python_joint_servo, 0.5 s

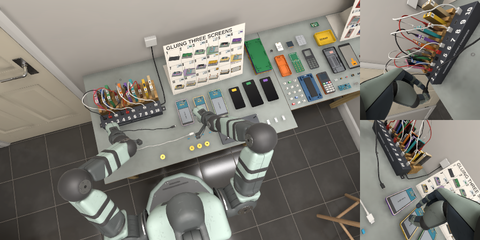R joints 150 13 3 130 0 15 -24, 463 -190 128, 0 -2 -100, 96 27 0, 11, tips 12 23 104, 13 56 105, 5 36 62, -8 34 55. L joints 143 16 37 124 59 9 -1, 483 214 172, -1 36 -93, -100 -5 0, 4, tips 12 -27 105, 13 -51 106, 6 -38 53, -8 -36 47. Torso joints 697. Base. Camera 185 6 1253, 25 -10 -96, -28 -96 2
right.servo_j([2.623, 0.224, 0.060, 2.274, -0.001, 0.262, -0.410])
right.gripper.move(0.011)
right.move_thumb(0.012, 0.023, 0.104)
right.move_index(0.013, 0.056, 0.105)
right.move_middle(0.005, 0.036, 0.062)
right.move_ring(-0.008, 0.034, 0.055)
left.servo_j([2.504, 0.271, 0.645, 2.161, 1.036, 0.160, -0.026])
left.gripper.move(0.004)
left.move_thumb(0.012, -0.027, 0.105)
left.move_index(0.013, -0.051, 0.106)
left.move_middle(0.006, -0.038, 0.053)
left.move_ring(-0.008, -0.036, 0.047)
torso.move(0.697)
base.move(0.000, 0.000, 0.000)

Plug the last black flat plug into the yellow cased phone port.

right.servo_j([2.550, 0.018, 0.221, 2.240, 0.140, 0.330, -0.065])
right.move_middle(0.005, 0.036, 0.063)
left.servo_j([2.628, 0.326, 0.759, 2.110, 1.028, -0.030, -0.085])
left.gripper.move(0.000)
left.move_thumb(0.013, -0.039, 0.101)
left.move_index(0.015, -0.040, 0.103)
left.move_middle(0.006, -0.037, 0.053)
